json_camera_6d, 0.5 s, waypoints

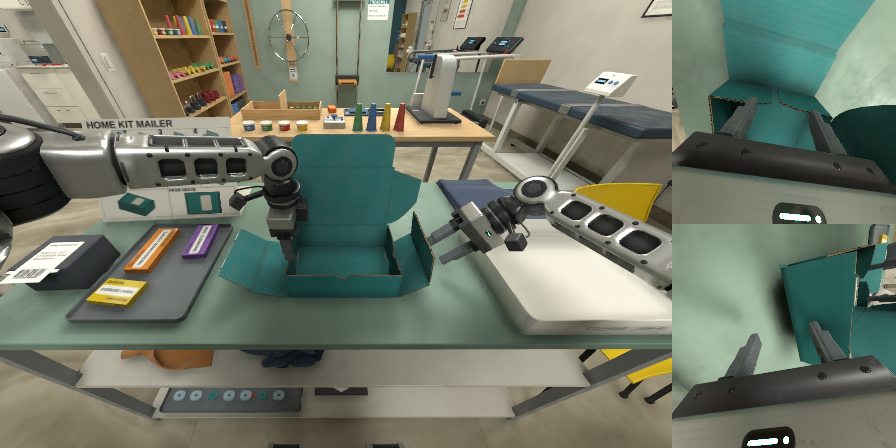R 234 63 519, -69 55 47, -72 -53 -44, 68. L -102 41 521, 0 73 69, 0 -69 73, 72. Base. Head 0 40. Camera 450, 0 -77 -64
{"right": {"position": [0.234, 0.063, 0.519], "rotation": [-0.004, 0.644, -0.765, -0.724, -0.529, -0.442], "gripper": 0.068}, "left": {"position": [-0.102, 0.041, 0.521], "rotation": [-1.000, 0.000, 0.002, 0.002, -0.685, 0.728], "gripper": 0.072}, "base": [0.000, 0.000, 0.000], "head": [0.000, 0.699]}

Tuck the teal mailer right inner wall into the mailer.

{"right": {"position": [0.201, 0.061, 0.518], "rotation": [-0.003, 0.638, -0.770, -0.620, -0.605, -0.499], "gripper": 0.075}, "left": {"position": [-0.102, 0.050, 0.527], "rotation": [-1.000, -0.001, 0.002, 0.002, -0.673, 0.739], "gripper": 0.072}, "base": [0.000, 0.000, 0.000], "head": [-0.001, 0.699]}
